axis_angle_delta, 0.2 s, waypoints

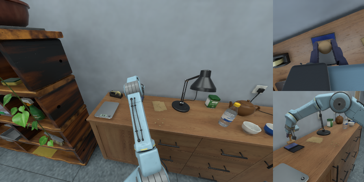R 658 -443 928, 29 -49 -82, -85 -52 0, 30. Base. Camera 9 127 1443, 65 -55 -52, -64 -77 0

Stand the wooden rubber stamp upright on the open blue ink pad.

position: 0.3 0.1 -0.5; rotation: -0.62 -0.47 0.62 3.1; gripper: 1.6
base: 0.0 0.0 0.0
